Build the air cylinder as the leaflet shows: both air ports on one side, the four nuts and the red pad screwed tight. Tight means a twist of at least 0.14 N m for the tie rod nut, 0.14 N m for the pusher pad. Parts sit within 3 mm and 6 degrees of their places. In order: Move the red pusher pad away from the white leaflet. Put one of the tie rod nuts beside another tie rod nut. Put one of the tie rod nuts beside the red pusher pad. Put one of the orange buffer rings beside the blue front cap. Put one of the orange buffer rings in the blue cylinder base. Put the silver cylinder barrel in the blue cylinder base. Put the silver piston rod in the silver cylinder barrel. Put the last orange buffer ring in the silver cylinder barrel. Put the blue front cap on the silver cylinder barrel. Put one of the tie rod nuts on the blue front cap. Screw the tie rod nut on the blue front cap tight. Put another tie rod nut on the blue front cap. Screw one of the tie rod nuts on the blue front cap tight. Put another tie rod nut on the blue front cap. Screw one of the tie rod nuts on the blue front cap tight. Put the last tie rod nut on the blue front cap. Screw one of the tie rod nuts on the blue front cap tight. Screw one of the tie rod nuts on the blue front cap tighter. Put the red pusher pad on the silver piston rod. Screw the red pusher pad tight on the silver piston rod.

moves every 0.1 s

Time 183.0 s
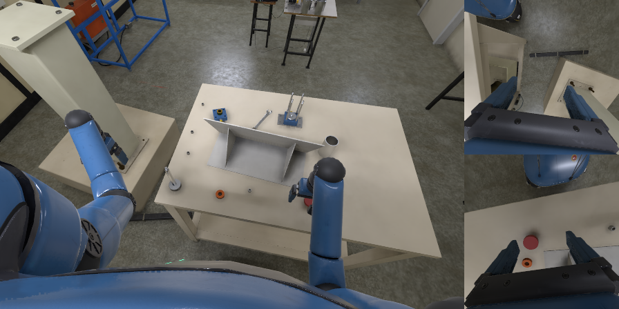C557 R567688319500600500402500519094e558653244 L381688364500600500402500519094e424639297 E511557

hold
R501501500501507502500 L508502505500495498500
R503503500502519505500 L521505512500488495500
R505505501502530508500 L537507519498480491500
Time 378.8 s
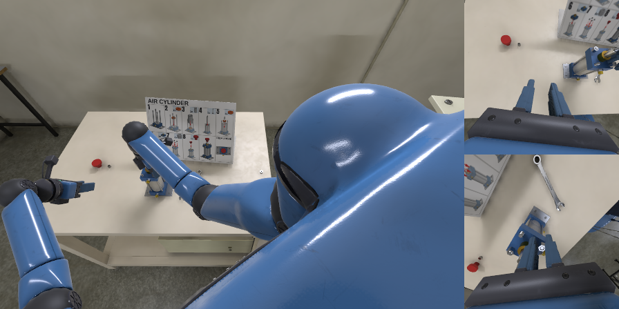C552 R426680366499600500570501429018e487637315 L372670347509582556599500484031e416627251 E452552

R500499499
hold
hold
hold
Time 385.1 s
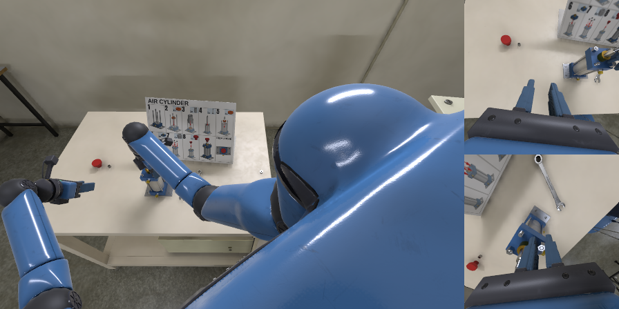C552 R426681366498600501570502429014e487638315 L372670347509582556599500484031e416627251 E452552

R500499500
hold
R501499498499513500500
R502500497499537500500
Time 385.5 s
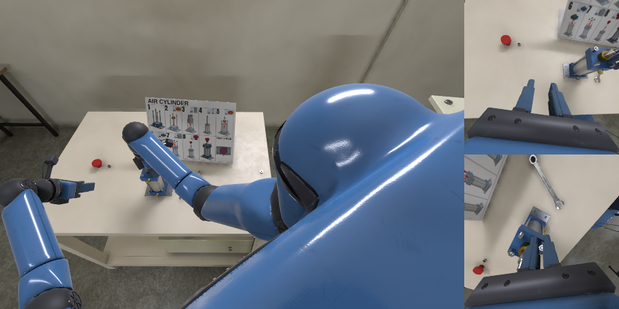C552 R426681366499600501558501418012e487638315 L372670347509582556599500484031e416627251 E452552

R503500496500553500500
R502500495500558500500
R501499495500558500500
R500499495499558500500
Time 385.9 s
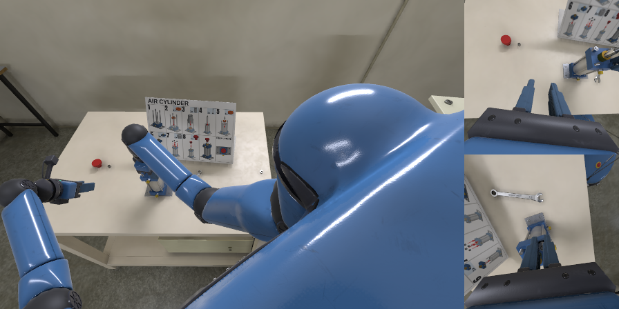C552 R427681364500600502473501404012e488639313 L372670347509582556599500484031e416627251 E452552

R499499495499558500500
R498499496500558500500
R498499496500558500500
R497499497500558500500
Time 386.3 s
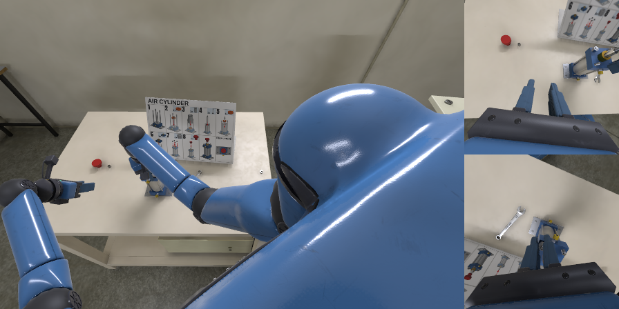C552 R426681362501600501408501461012e487638313 L372670347509582556599500484031e416627251 E452552

R497499498500558500500
R497499499500558500500
R497499500500558500500
R497499501500558500500
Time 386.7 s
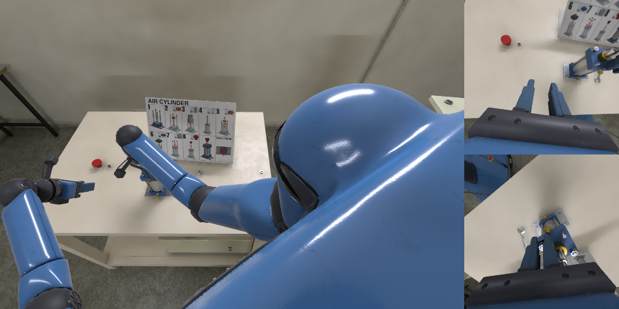C552 R424681362501600500412501547012e485637314 L372670347509582556599500484031e416627251 E452552

R498499501500545500500
R500499500500521500500
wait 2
R501499499500500500515
R501499499500500500506
